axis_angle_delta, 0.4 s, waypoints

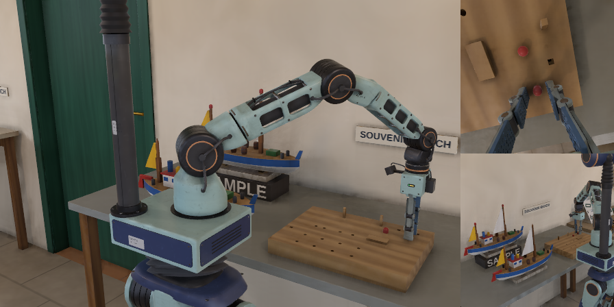R 531 -383 24, 0 0 -100, 100 1 0, 34. Base. Camera -812 -680 609, 79 55 -26, 57 -82 -1

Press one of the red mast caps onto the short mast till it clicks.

position: 0.0 0.0 0.0; gripper: 0.7
base: 0.0 0.0 0.0
